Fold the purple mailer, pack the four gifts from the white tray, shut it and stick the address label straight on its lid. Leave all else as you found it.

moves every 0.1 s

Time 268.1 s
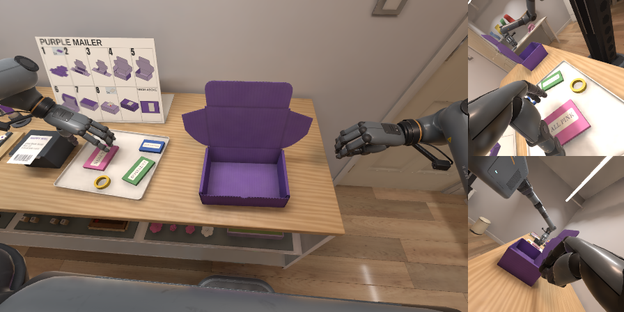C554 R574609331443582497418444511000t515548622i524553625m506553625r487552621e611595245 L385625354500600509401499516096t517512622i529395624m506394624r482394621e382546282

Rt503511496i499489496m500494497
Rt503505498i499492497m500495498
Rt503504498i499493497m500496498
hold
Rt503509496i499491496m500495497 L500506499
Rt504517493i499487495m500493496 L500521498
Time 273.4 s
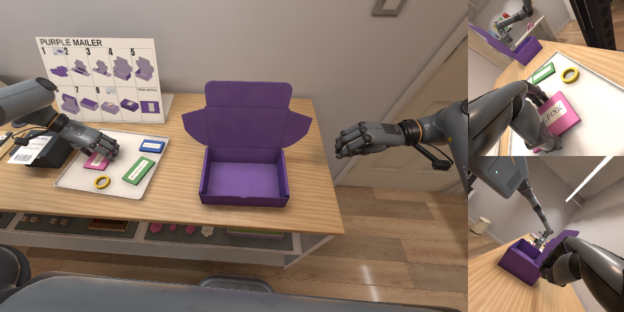C554 R574609331443582497418444511000t515547622i524553625m506552625r487552621e611595245 L386639354501600509401500516071t517498624i528410625m506410625r484411621e384555286

L499498500t500487500i499509500m500505500r500503500
Rt502506498i499493497m500496498 L499492500
L499484500
Ri499492497 L499482500
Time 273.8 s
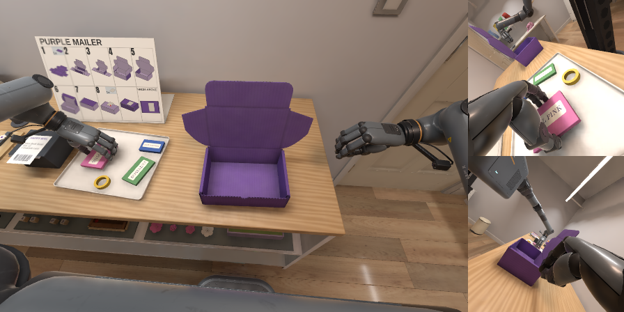C554 R574609331444582497418444511000t515546622i524553625m506552625r487552621e611595244 L386636353501600509401499516070t516498624i527411625m506410625r484413621e384552284

Rt503508497i499491497
L500497500
Rt502507498i499492497
Rt502506498
